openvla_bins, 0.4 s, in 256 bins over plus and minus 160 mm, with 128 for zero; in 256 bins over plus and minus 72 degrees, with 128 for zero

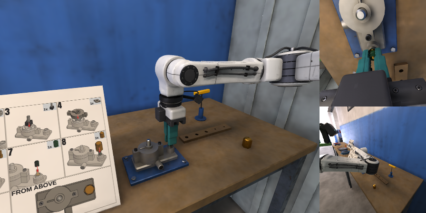R 36 107 510, 2 93 36, -40 -33 85, 12. Base. Camera 364, -2 -93 -37

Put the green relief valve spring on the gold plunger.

128 129 129 128 128 128 97 128 128 128
